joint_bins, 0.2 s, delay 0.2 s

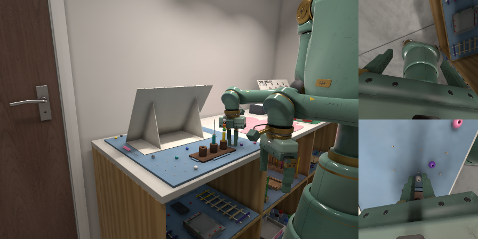R joints 1 -4 10 90 142 113 79, 329 -253 824, -5 7 -100, -81 58 8, 17. L joints 5 0 -27 90 40 -114 65, 334 100 848, 0 0 -100, 0 -100 0, 110. Torso joints 496. Base. Camera 657 617 1142, -9 -97 -23, -100 10 0

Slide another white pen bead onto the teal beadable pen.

128 128 128 127 128 128 128 27 128 128 128 128 128 128 128 255 128 128 128 128
